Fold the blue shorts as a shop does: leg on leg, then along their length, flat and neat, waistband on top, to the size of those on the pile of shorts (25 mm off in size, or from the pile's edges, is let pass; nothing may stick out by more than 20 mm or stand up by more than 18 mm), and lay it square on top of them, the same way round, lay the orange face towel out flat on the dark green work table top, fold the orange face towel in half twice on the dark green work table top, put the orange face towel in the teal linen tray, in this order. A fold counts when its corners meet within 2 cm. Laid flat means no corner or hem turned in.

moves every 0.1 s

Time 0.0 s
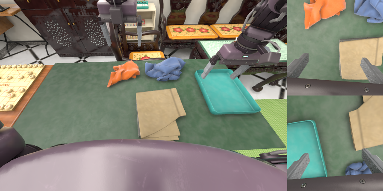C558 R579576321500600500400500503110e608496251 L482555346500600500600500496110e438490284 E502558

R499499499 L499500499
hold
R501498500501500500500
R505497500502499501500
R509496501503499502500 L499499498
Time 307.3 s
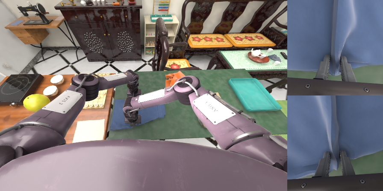C558 R483689304499600500600501501021e545577304 L483688358500600500400500500021e443578308 E502558

R501501499500500500508 L501499498500500500508
L501499498
R501501499500500499508 L500499499500500500507
hold
R501501499500500500508 L500499498500500500507
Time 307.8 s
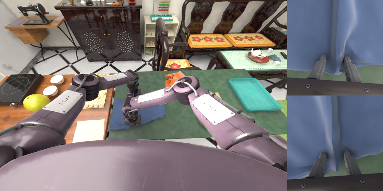C558 R483689304500600500600500501042e544577303 L483688358500600500400500500042e444578308 E502558

hold
R501501499500500500507 L500499499500500500507
hold
R501501499500500500508 L501499498500500500508
hold
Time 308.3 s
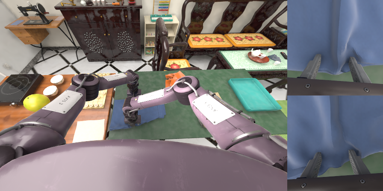C558 R483689304499600501600501501057e544577303 L483688358501600500400501500058e443578308 E502558

R501501499500501500508 L500499499500500500507
hold
R502501499500500500508 L500499498500500500507
hold
R501501499
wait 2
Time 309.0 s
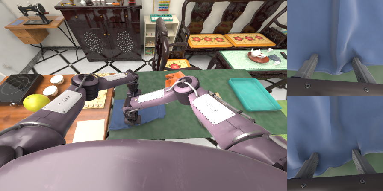C558 R483689304499600501600501501071e544577303 L483688358501600500400501500072e443578308 E502558

hold
R501498499 L501497499
R501495499 L501494499
R500492499 L500491499500500501500
R500489499499500500500 L500488498
R501487499 L500487498
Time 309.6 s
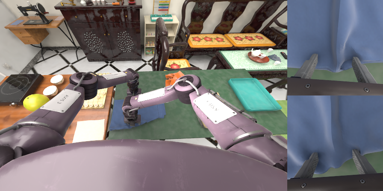C558 R483686303499600500600501501072e545575304 L483684358500600500400500500072e442576309 E502558

R502488499 L500489499
R501490498 L501491499
R501493499 L500493500
L500496499
hold
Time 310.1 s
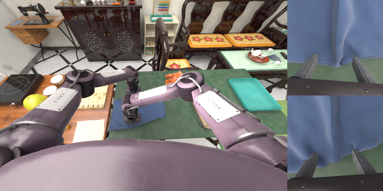C558 R483681303500600500600500501072e546573305 L483681358500600500400500500072e440574310 E502558

hold
hold
R509499501500501500503
R519499504500501500493
R530499506
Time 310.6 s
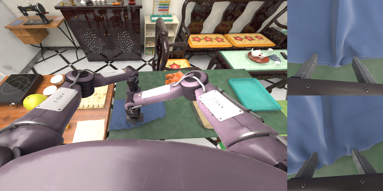C558 R489681305500600500600500500072e550572306 L483681358500600500400500500072e440574310 E502558

R538499507500501500488
R542498508
R542497509500501500490
R541498509
R541498509500501499496
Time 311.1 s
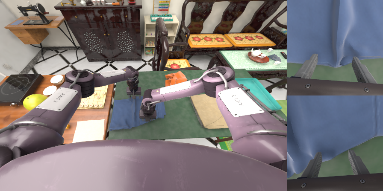C558 R511680310500600500600500498051e569568306 L483681358500600500400500500072e440574310 E502558

R541499509e531489496
R542498510501501500495
R541499509
R540500508500501500500
R534503507
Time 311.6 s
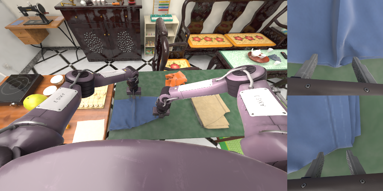C558 R533681315500600500600500496046e587563303 L483681358500600500400500500072e440574310 E502558

R526506506500501500500
R517508503e511507493
R510508501500500499503
hold
hold
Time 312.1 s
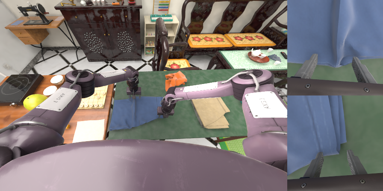C558 R540684317501600500600499496049e592565300 L483681358500600500400500500072e440574310 E502558

R499499499500500500495
hold
hold
R500500499500500500505
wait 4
R499499499
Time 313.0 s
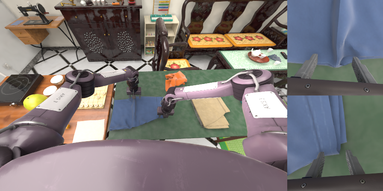C558 R540684317501600500600499496044e592565300 L483681358500600500400500500072e440574310 E502558

R498499499
hold
hold
hold
R500502499
R500506499
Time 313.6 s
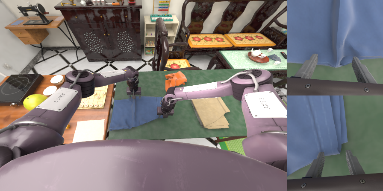C558 R539685317501600500600499496044e592565300 L483681358500600500400500500072e440574310 E502558

R499507499
R499506499
R500506499
R500506500
hold
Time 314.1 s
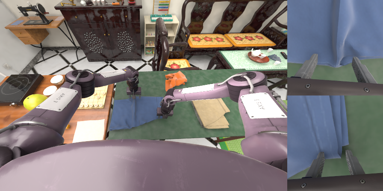C558 R539689317501600500600499496044e590568300 L483681358500600500400500500072e440574310 E502558

R499501499
R500500499501500500495
hold
hold
hold
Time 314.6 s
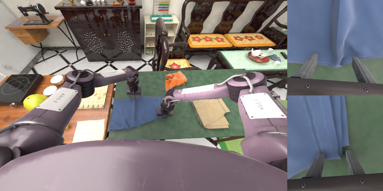C558 R539689317500600501600500496044e590568300 L483681358500600500400500500072e440574310 E502558

hold
R500500499500500500497
hold
hold
R500500499500500500495
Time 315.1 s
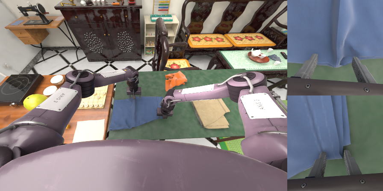C558 R539689317500600501600500496037e591568300 L483681358500600500400500500072e440574310 E502558

hold
hold
R500500498500501500495
hold
R500499499500500499497
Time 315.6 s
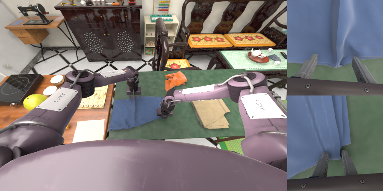C558 R539689317500600501600500495027e591568300 L483681358500600500400500500072e440574310 E502558

hold
hold
hold
R500500499500500500495
hold
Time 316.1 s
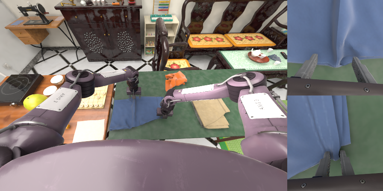C558 R539689317501600500600500495020e590568300 L483681358500600500400500500072e440574310 E502558

R500500499500500500497
hold
R500500499500500500495
hold
hold
hold
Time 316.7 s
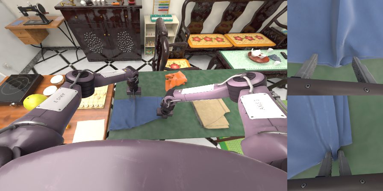C558 R539689317500600500600500495013e591568300 L483681358500600500400500500072e440574310 E502558

R500500499500500500496
hold
hold
hold
R500499499500500500497
hold
hold
R500500499
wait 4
R500498500
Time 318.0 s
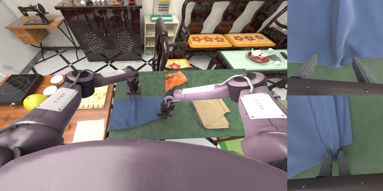C558 R539689317500600500600500495011e591568300 L483681358500600500400500500072e440574310 E502558

R501496500
R501494501
R501492502
R501491503
R501492503
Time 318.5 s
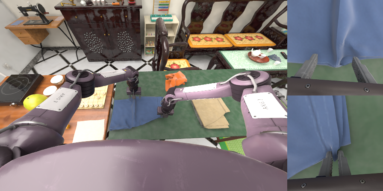C558 R540686318500600500600500495011e592566299 L483681358500600500400500500072e440574310 E502558

R501495504
R502497506
R502499507
R503500507
R503500506
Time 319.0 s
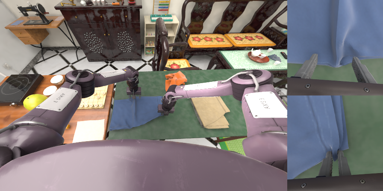C558 R541685322500600500600500495011e592565300 L483681358500600500400500500072e440574309 E502558

R503500506
R503500506
R502500504
hold
R500499500
